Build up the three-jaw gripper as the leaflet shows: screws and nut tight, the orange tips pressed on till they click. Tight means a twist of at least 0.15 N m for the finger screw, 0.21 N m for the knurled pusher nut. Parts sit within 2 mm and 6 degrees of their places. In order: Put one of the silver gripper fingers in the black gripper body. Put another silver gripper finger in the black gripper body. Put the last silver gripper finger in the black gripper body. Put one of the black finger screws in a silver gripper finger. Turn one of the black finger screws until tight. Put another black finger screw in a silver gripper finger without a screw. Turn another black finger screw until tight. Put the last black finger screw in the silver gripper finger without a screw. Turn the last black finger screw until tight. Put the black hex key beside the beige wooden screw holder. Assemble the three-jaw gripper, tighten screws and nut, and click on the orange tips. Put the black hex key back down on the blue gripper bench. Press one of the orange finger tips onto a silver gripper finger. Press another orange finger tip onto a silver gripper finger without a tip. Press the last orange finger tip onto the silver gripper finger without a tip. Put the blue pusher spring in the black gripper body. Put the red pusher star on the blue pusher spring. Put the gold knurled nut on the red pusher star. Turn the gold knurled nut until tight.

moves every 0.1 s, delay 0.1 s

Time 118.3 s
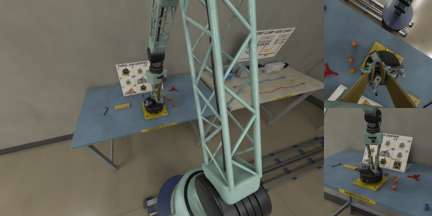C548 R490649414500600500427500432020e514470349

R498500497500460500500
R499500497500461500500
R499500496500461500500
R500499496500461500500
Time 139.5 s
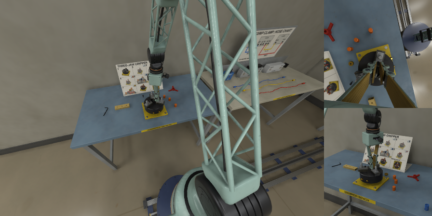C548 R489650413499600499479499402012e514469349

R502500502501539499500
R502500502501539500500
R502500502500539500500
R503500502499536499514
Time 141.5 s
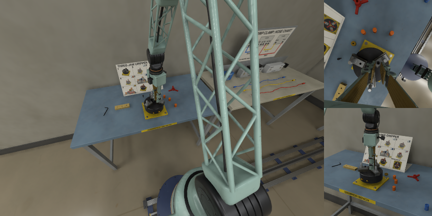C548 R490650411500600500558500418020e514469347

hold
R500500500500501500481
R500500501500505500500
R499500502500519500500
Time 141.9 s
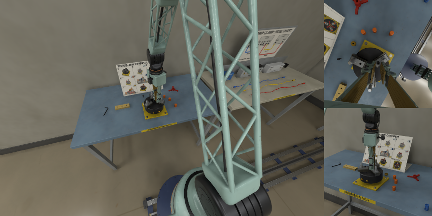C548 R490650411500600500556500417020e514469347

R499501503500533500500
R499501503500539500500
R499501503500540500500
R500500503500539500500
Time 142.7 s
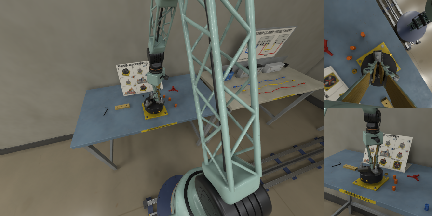C548 R490650414500600500451500413011e514470349

R502500502500539500500
R502500502500536500514
R501500501501521500508
R500501500501502500500
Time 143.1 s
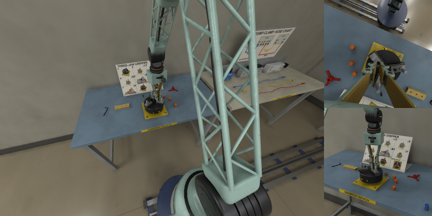C548 R491650415500600499412500452016e514470350

R499500498500482500500
R498500498500467499500
R498500498500461499500
R498500497500460500500
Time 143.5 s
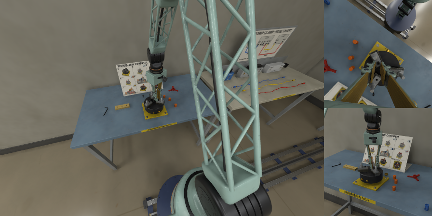C548 R490650414500600500432500426019e514470349

R499500497500460500500
R499500497500461500500
R499500497500461500500
R500500496500461500500
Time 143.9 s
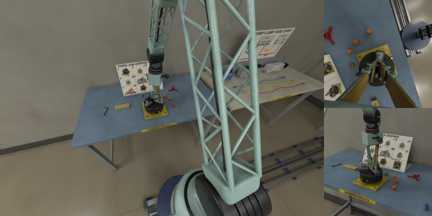C548 R489650413500600500488500401019e513469348

R500499496500461500500
R501500497500461500500
R501500497500464500481
R501500499500479500500
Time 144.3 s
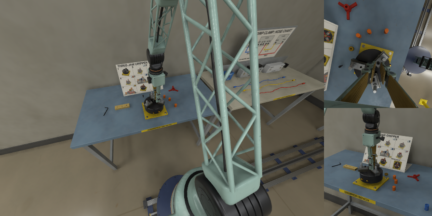C548 R490650411500600500552500415017e514469347

R500500500500495500500
hold
R500500500
hold
hold
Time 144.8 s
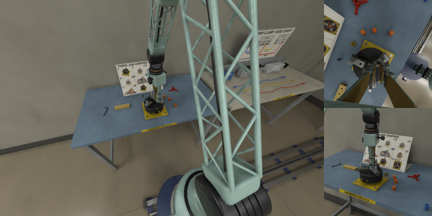C548 R490650411500600501556500417012e514469347

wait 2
R500500501500517500500
R499500503500534500500
R499500503500534500500
R499500501500519500500
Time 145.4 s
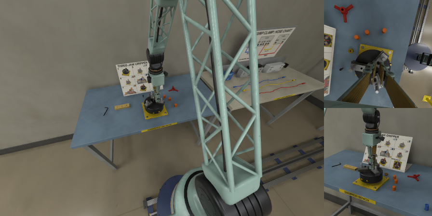C548 R489650412501600500526499404012e513469348

R500500500
hold
hold
R500500501500517500500
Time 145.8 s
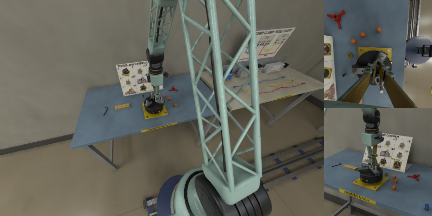C548 R489650412500600500516500401011e513469348

R500500503500535500500
R500500503500534500500
R500500501501518501500
hold
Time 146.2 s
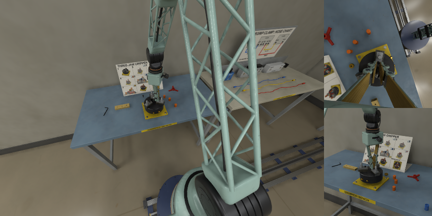C548 R489650413500600500475500403012e514469348

hold
hold
R500501499499495499500
R500500499500490500500
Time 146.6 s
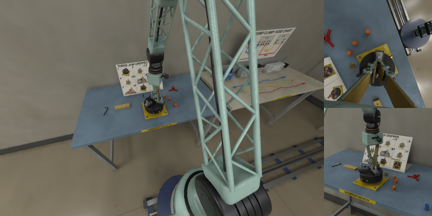C548 R489650413501600500476500403011e513469348

R500500499500488500500
R500501499499489500500
R500503499
R500505500500498500500
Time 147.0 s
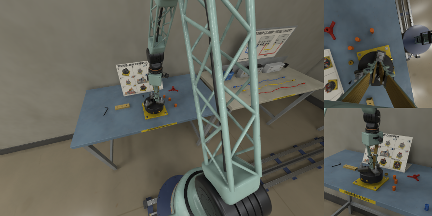C548 R489650413500600500491500400011e513469348

R500508500
R500510500
R500514500
R500517500500501501500
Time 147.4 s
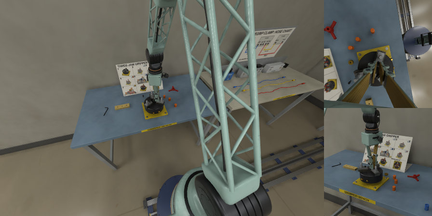C548 R489650413501600500492500400011e513470349

R500517500500508501500
R500517501500515501500
R501517501499519502500
R501517501500520502500
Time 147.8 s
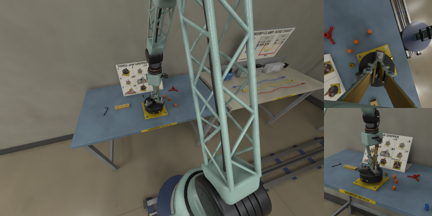C548 R489650414502600500478501402011e512470349

R501517501500520501500
R501516501500520501500
R501516501500520501500
R501516501501520501500
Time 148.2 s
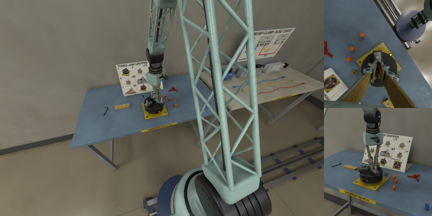C548 R490650414501600500448500415012e513470350

R501516501501520500500
R501515501500521500500
R501515501501521500500
R501515501501520500500
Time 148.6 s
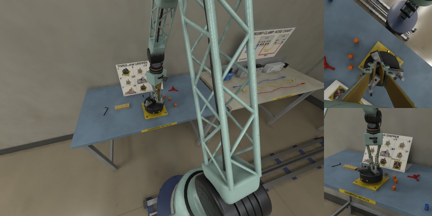C548 R490650415500600500429500430013e513471350

R501511501500513500500
R500507500
R500503500
R500500500
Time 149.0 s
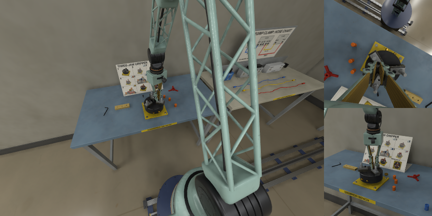C548 R490650415500600501419500441012e514470350

R500499500
R500499500500501500500
hold
hold
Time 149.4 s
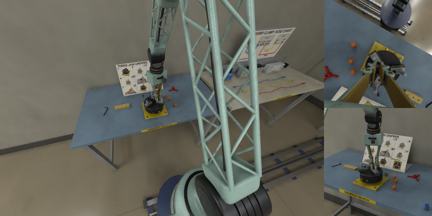C548 R491650414500600500419500442012e514470349

hold
hold
R500498500
hold
hold
R500498500500500500515
R500498500500500500507
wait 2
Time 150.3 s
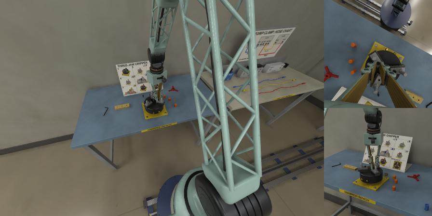C548 R491650415500600500419500442021e514470349

hold
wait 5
R500501500
hold
hold
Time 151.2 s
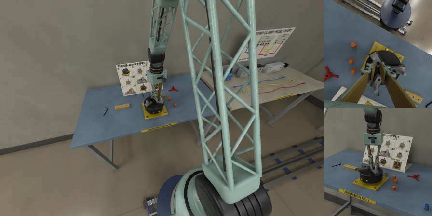C548 R490650414500600500419500442020e514470349

hold
R500496500
R500491500
R500482500
R499475501500499500513
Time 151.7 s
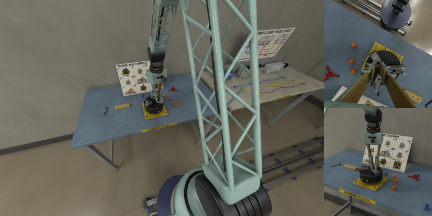C548 R491647414500600500419500442019e515468347

R495469505
R490468511500498500500
R482473518499497499500
R475480525499497499500
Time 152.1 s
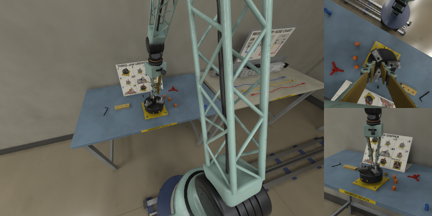C548 R488635417500600501420500440029e516464341

R469495533499497500500
R467508536500496500500
R466522537500496500500
R467531534501497501500
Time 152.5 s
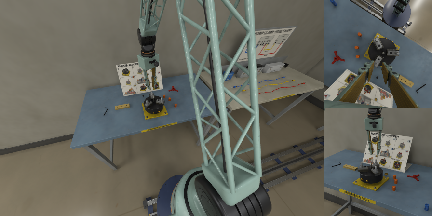C548 R474633432501600499424500435033e507474352

R471540532502497501500
R473545528502496501500
R475547525502496502500
R479544523503497502500
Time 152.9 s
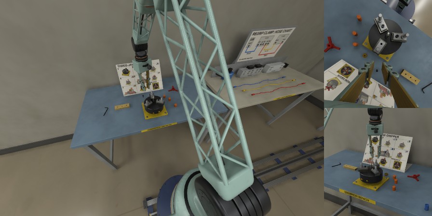C548 R461650445502600498427500431033e497491367

R484538518503498502500
R487532513
R492525508502499501500
R496519504502499501500
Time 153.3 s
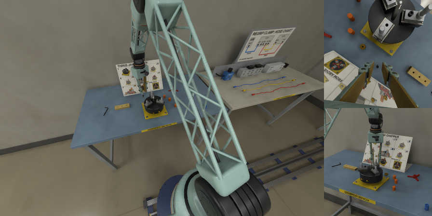C548 R455664451501600498429500430033e492500373

R499514501
R500510500
R500506500
R500503500
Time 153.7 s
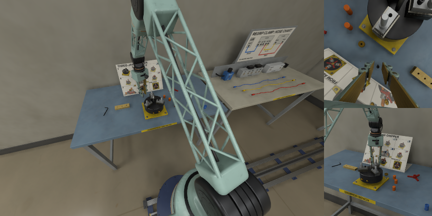C548 R454671453501600499430500429033e491505376

R500501500
R500501500
hold
hold
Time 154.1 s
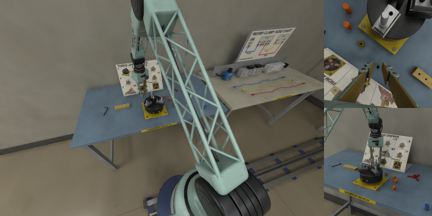C548 R454671453500600500430500429033e491505376

R499502500
R499505500
R499508501
R498508501
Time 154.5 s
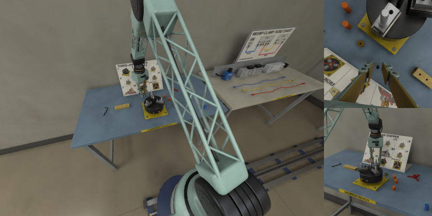C548 R454673453500600500430500429033e490505377

R499507500
R500505499
hold
hold
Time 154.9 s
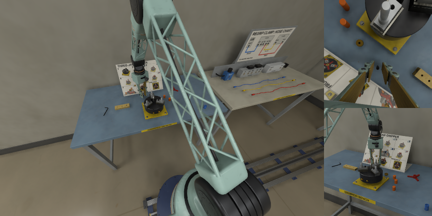C548 R454675453500600500430500429033e490507378

hold
R500500500500500500468
hold
hold
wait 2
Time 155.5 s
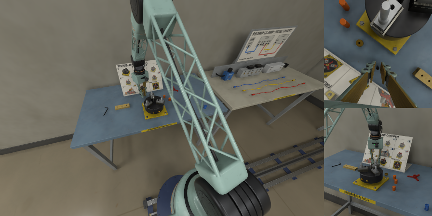C548 R454675453500600500430500429014e490507378

hold
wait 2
R500497500
R500493500
R503485497500499500500
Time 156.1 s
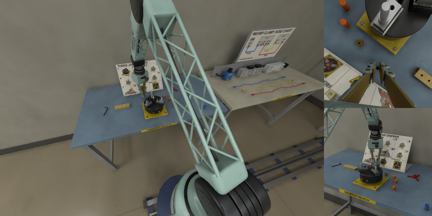C548 R454674453500600500430500429012e490506377

R506478494500498500500
R510467489500496500500
R515461484499495500500
R519455480499494500500
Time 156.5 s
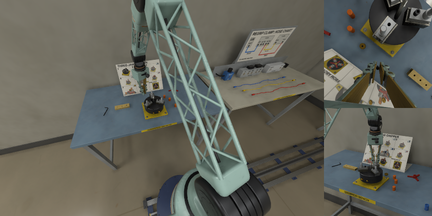C548 R458661448500600501434501425012e495495369

R522452477498493499500
R525450475498492499500
R526452474498492499500
R526460473497492499500
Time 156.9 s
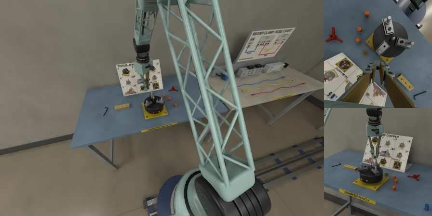C548 R467642439499600502442501419012e502481358

R526471473497491498500
R524488476498492498500
R520502480498493498500
R514514486498494499500
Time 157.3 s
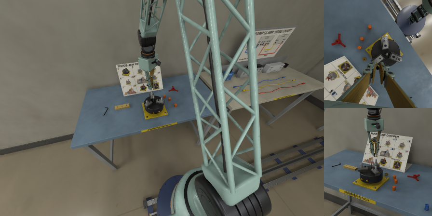C548 R479633427499600502453501411012e512468345

R509521490498496499500
R504521496499497499500
R501517499
R500512500
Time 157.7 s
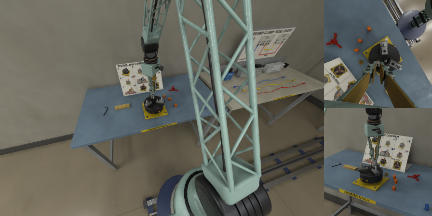C548 R481641424500600499458500409012e511471349

R500508500
R500504499
R500502499
hold
